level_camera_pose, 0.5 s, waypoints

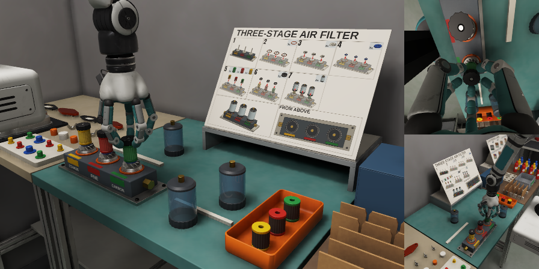R -170 265 739, 0 100 0, 97 0 -23, 42, tips 0 -29 147, 27 -9 146, 17 23 147, -17 23 147, -27 -9 146. Base. Camera 391, -1 33 94, 100 3 0
R458566435500600500597500477042t500500500i500500500m500500500r500500500l500500500 B500500500

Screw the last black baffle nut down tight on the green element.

R457566435500600500568500574042m500499500
